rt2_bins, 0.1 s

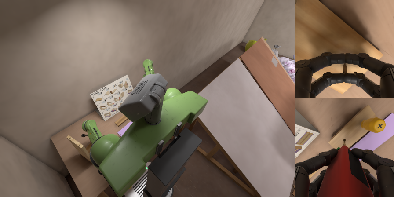R 537 -491 226, -2 -1 -100, -66 -75 2, 21, tips 19 -18 145, 18 19 146, -18 16 145, -18 -16 145. L 469 158 43, 0 0 -100, 78 -62 0, 0, tips 19 5 129, 18 -5 129, -18 -6 130, -18 4 130. Base. Camera -171 251 1158, 47 -49 -74, -70 -71 3

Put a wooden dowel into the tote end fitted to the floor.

0 128 128 128 128 128 128 243 128 128 128 128 128 128 128 128 128 128 128 128 128 128 125 128 128 128 255 128 128 128 128 128 128 128 128 128 128 128 128 128 128 128
